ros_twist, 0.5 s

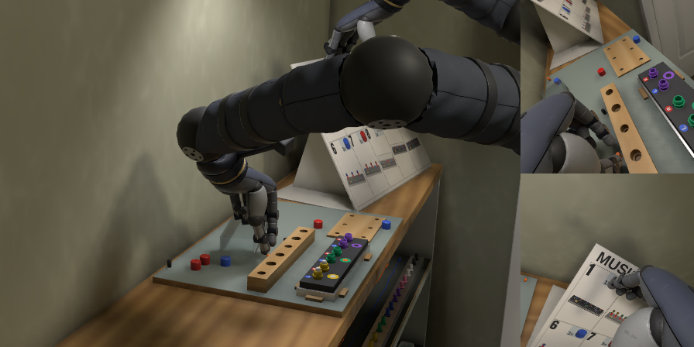R 550 46 259, 0 0 -100, 100 0 0, 96, tips 15 -12 123, 21 106 124, 4 106 125, -13 107 122, -28 104 102. L 443 388 43, -17 -13 -98, -38 92 -5, 4, tips 15 -33 124, 16 -60 126, 6 -44 74, -10 -40 66, -21 -39 59. Camera -274 1198 446, 65 -71 -27, -74 -68 3

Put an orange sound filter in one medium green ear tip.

right_twist: {linear: {x: 0.000, y: 0.000, z: 0.000}, angular: {x: 0.00, y: 0.00, z: 0.00}}
right_gripper: {position: 0.096}
right_thumb: {thumb_x: 0.000, thumb_y: 0.000, thumb_z: 0.000}
right_index: {index_x: 0.000, index_y: 0.000, index_z: 0.000}
right_middle: {middle_x: 0.000, middle_y: 0.000, middle_z: 0.000}
right_ring: {ring_x: 0.000, ring_y: 0.000, ring_z: 0.000}
right_little: {little_x: 0.000, little_y: 0.000, little_z: 0.000}
left_twist: {linear: {x: 0.000, y: 0.000, z: -0.025}, angular: {x: 0.00, y: 0.00, z: 0.00}}
left_gripper: {position: 0.004}
left_thumb: {thumb_x: 0.000, thumb_y: 0.000, thumb_z: 0.000}
left_index: {index_x: 0.000, index_y: 0.000, index_z: 0.000}
left_middle: {middle_x: 0.000, middle_y: 0.000, middle_z: 0.000}
left_ring: {ring_x: 0.000, ring_y: 0.000, ring_z: 0.000}
left_little: {little_x: 0.000, little_y: 0.000, little_z: 0.000}
